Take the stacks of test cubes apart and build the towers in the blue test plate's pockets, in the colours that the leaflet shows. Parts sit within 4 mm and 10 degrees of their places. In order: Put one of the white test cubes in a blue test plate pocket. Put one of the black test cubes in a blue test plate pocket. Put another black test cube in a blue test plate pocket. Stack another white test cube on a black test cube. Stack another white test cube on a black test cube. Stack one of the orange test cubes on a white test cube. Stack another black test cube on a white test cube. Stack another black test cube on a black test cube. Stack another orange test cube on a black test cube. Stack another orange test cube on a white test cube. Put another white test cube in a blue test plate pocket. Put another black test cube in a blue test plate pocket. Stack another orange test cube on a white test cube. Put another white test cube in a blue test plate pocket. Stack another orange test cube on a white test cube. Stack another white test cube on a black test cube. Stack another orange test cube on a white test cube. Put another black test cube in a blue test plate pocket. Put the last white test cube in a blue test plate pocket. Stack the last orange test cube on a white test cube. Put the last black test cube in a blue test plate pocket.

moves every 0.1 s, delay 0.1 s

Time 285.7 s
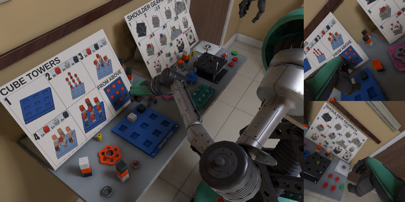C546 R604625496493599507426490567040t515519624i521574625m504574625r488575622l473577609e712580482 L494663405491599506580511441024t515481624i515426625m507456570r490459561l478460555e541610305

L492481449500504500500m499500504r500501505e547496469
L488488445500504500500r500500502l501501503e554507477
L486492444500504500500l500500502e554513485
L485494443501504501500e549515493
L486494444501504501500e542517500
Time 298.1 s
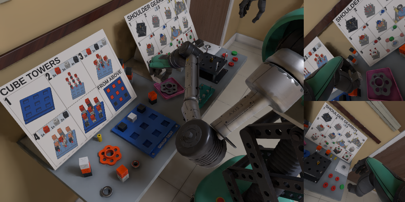C546 R604625496492599507426490567040t515519624i521574625m504574625r488575622l473577609e712580482 L508661437489599510579515440011t515473624i515438625m506456563r490459557l478458551e529623332

L472505456
L475508461
L479512466
L486514476e508490485
L493512487
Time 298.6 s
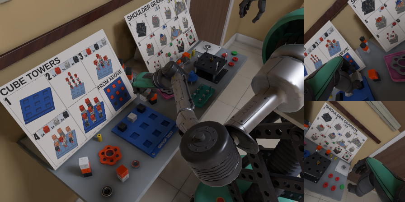C546 R604625496492599507426490567040t515519624i521574625m504574625r488575622l473577609e712580482 L494665416489599511579515441011t515473624i515438625m506455563r490457556l478458551e529603313

L498508496
L500504499499499500500
L500501500
hold
hold
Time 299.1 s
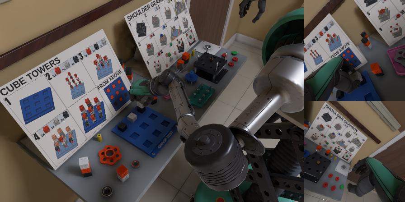C546 R604625496493599507426490567040t515519624i521574625m504574625r488575622l473577609e712580482 L493669413489599510580514442011t515473624i515438625m506455563r490457556l478458551e530603311

L499502501499500498500
L497504501498499496500
L497505501498499497500
L499504500
L500503500500500499500
